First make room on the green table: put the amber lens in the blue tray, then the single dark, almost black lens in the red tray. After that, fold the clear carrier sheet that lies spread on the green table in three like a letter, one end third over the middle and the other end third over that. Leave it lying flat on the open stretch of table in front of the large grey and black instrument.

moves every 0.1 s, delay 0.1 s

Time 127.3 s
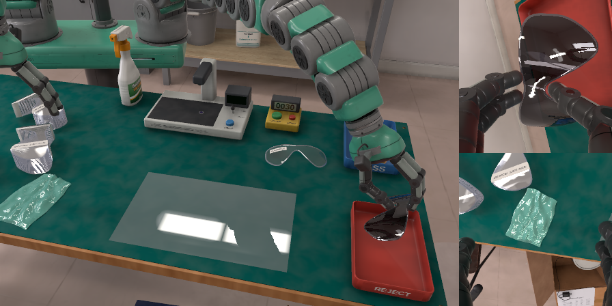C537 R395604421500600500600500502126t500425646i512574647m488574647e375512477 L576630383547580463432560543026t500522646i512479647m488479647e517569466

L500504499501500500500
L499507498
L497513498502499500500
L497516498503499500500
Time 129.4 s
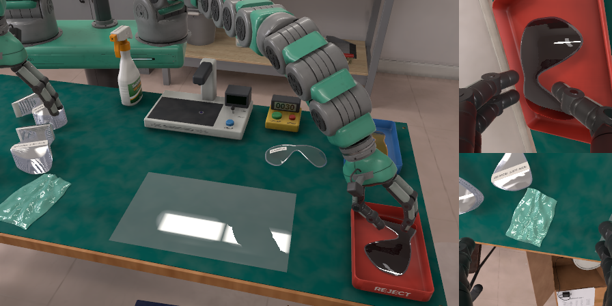C537 R395604421500600500600500502126t500425646i512574647m488574647e375512477 L575641381547581466432558546036t500527646i512474647m488474647e515578462

hold
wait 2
R505502499499498499500 L498494502t500502500i500498500m500498500e501497502
R512504499498495499500 L496487503500500501500e500489504
R522507498497490497500 L492477505e498476507
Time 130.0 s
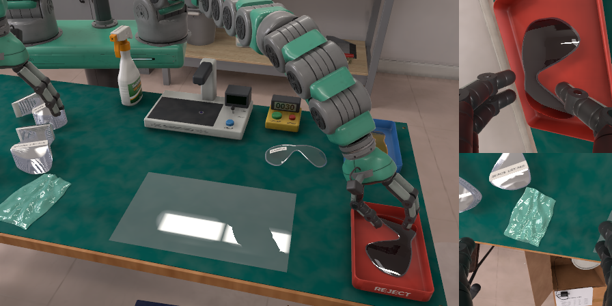C537 R396605421501600499600499504126t500425646i512574647m488574647e376513477 L574640382547581466432558546043t500530646i512471647m488471647e516578463

R531511497496486496500 L487472507499498503500
R541514496494482495500 L477476507498495511500
R548516494492479494500 L466490506497493519500
R551518494492477493500 L461501506495491524500e510497512
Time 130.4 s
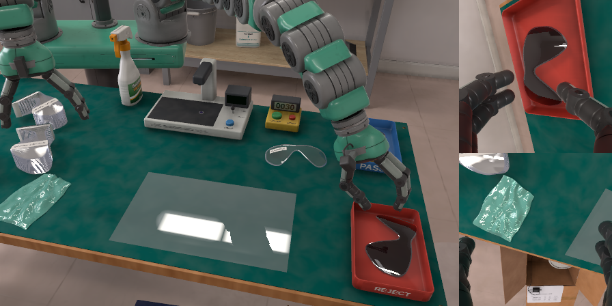C537 R411610419507600494596495526126t500425646i512574647m488574647e381516477 L566631384540585466425552541045t500531646i512470647m488470647e514567466

R551518494492477493500 L459505505495491526500e513505514
R552518494492477492500 L459507505495491527500e516512514
R552518493492477492500 L458508505496491526500e516517514
R552518493491477492500 L459512506498493525500
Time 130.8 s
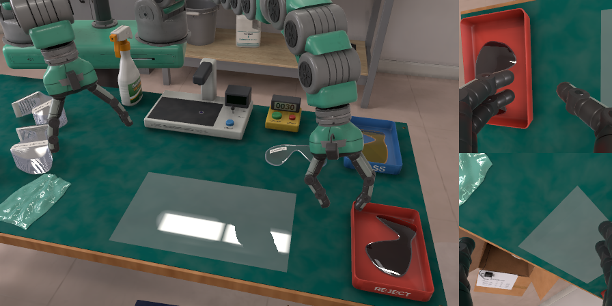C537 R432617417520597489582490557126t500425646i512574647m488574647e390523476 L549633387514592463407525526045t500531646i512470647m488470647e518567472

R551519494491477493500 L460513503501496523500
R550520494492477493500 L464517503506500520500
R551519493492477492500 L470520502508503515500e501520482
R551519493492477492500 L479516501507503510500e499508483
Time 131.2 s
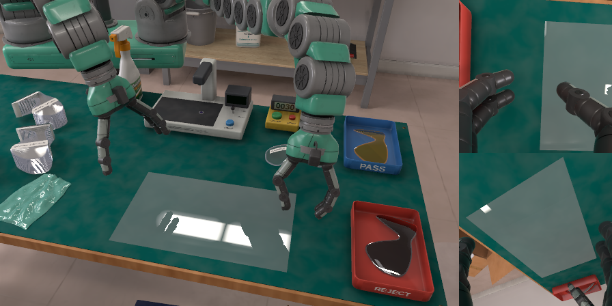C537 R454625414533594487558491581126t500425646i512574647m488574647e397533472 L533639388489594467403496522045t500531646i512470647m488470647e522576473

R551520494492477492500 L486511501505502507500e498501487
R549520493492479492500 L493505500
R546522493493483493500
R542522493495489493500
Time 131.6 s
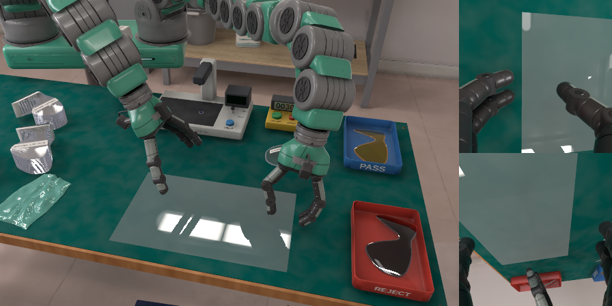C537 R475632412545589490529496596126t500425646i512574647m488574647e404549465 L528643389480594472404487524045t500531646i512470647m488470647e522578468

R537521494497493494500
R526519495498497495500
R517514497
R508505498
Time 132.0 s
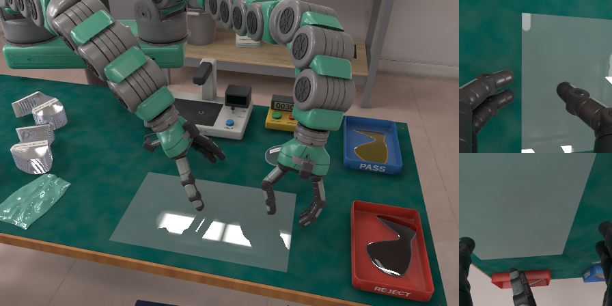C537 R489640410551585492520497598126t500425646i512574647m488574647e410567460 L528643389480594472404487524045t500531646i512470647m488470647e521578468

hold
R500502500
hold
L500500500
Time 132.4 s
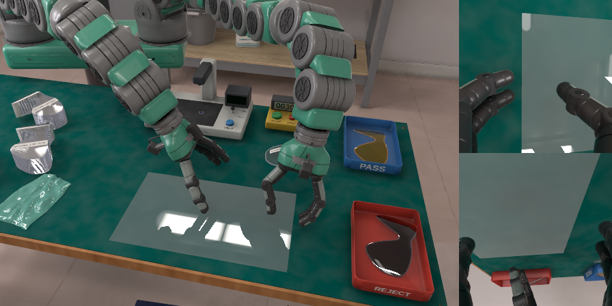C537 R490641409552585491520498598126t500425646i512574647m488574647e410570460 L528643389480594472404487524045t500531646i512470647m488470647e521578468

hold
L499502500
L499505500
L499510501
L498516501
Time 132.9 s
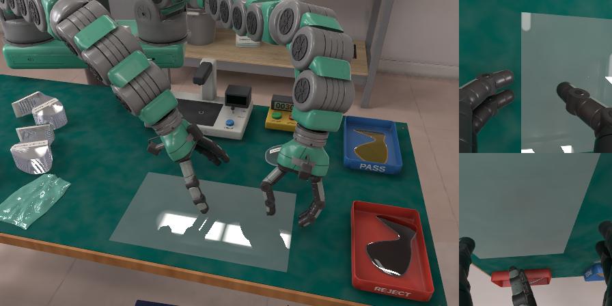C537 R490641409552585491520498598126t500425646i512574647m488574647e410570460 L527644389480594472404487524045t500531646i512470647m488470647e521578468

L495518502501501501500
L491514503501501502500
L487507503502502504500e499504497
L482502504504503508500e499500493
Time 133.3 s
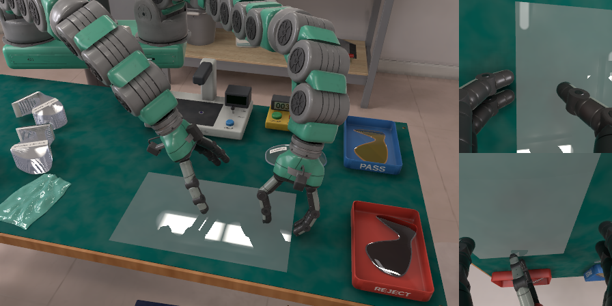C537 R490641409552585491520498598126t500425646i512574647m488574647e410570460 L525650389479594473404485525045t500531646i512470647m488470647e521581468

L476500505506504510500e498500489
L474500507507504512500e498502488
R500500500 L473500506507503512500m500502500e497505487
L473500506507503512500e495508487
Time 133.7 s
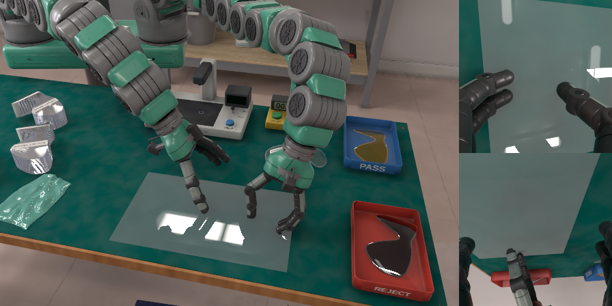C537 R490641409552585491520498598126t500425646i512574647m488574647e410570460 L517650391466592480408472528046t500532646i512470647m488468647e521580465

L474500505506503511500m500502500e493511487
L476500505506503510500e492515488
L481500505505502508500m500501500e491517489
R500500500 L487500504503502505500e491515492
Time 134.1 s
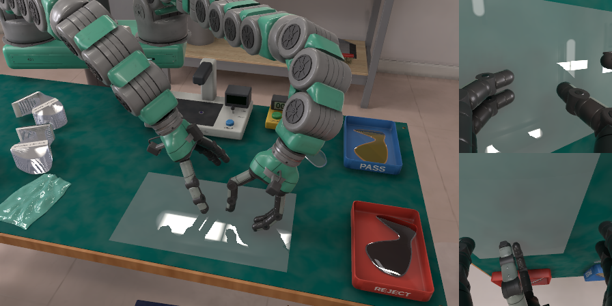C537 R490641409552585491520498598126t500425646i512574647m488574647e410570460 L506649393452587489414456528045t500531646i512470647m488470646e518582460

L492501503502501503500e493509495
Lm500499500e496503498
L498500502
hold
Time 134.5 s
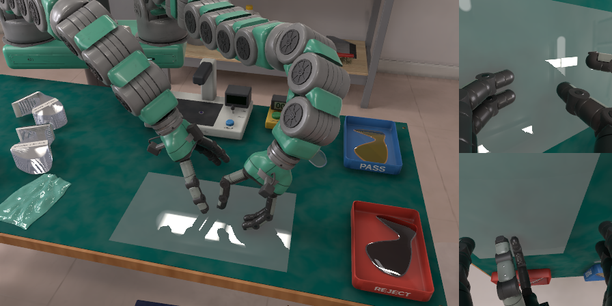C537 R490641409552585491520498598126t500425646i512574647m488574647e410570460 L503649394448585492417451528044t500531646i512470647m488471646e516586458

hold
Lm500499501
L501498500
L503493500500500499500
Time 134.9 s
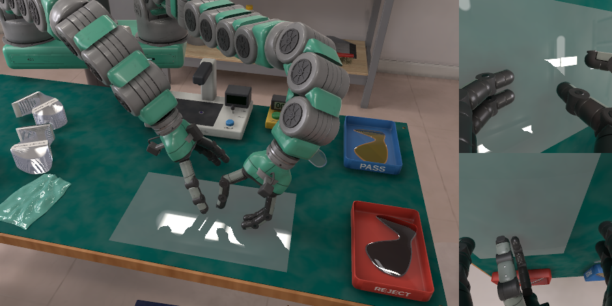C537 R490641409552585491520498598126t500425646i512574647m488574647e410570460 L502649395447585493417451528045t500531646i512470647m488470646e516585458

R500500500 L510489497498499496500e501481502
L519490494495498492500
L527494494494497489500
R500500500 L534498493492496486500
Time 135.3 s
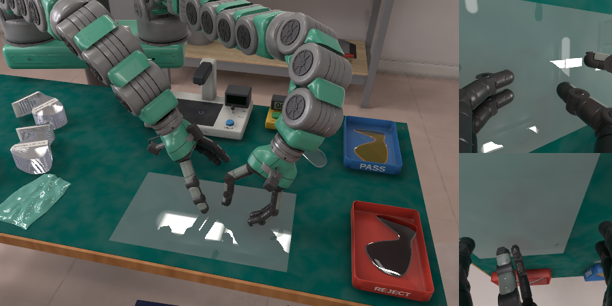C537 R490641409552585491520498598126t500425646i512574647m488574647e410570460 L507646393452587489414457528045t500532646i512470647m488469647e516578459

L537503493492495484500m500501499
L536504493491495484500
L530508494493496487500
L520509496495497491500
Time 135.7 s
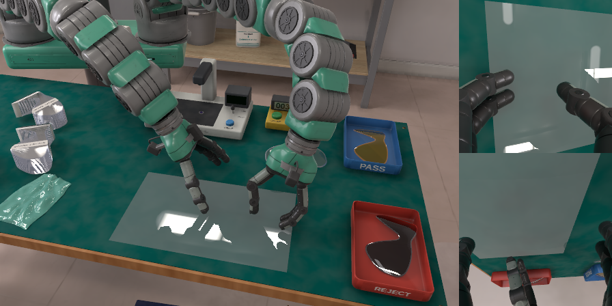C537 R490641409552585491520498598126t500425646i512574647m488574647e410570460 L521647390471593477406478526045t500532646i512470647m488470646e515566461

L510511497
L504511499
L501509500500500499500
hold
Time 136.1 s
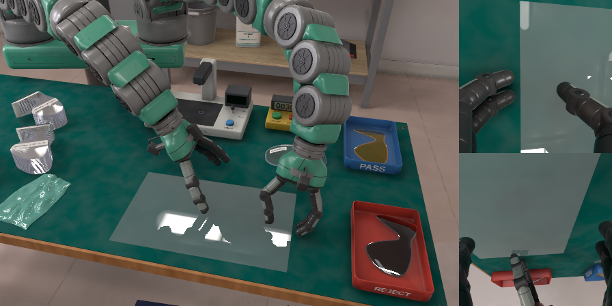C537 R490641409552585491520498598126t500425646i512574647m488574647e410570460 L527651389479594473404486525045t500532646i512470647m488470646e515566462

Lm500498501
hold
Lm500498502
L498503501m500497502
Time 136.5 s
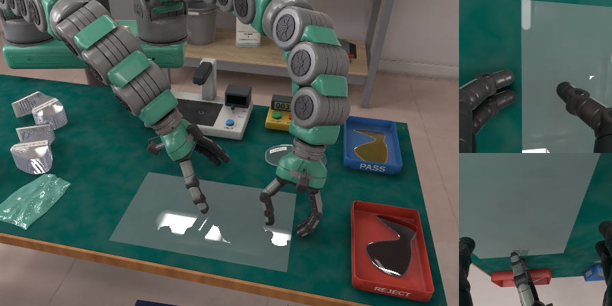C537 R490641409552585491520498598126t500425646i512574647m488574647e410570460 L527651389480594473404487525044t500532646i512470647m488471646e515565462

L496502501
L493501502
L490502502
L487503503
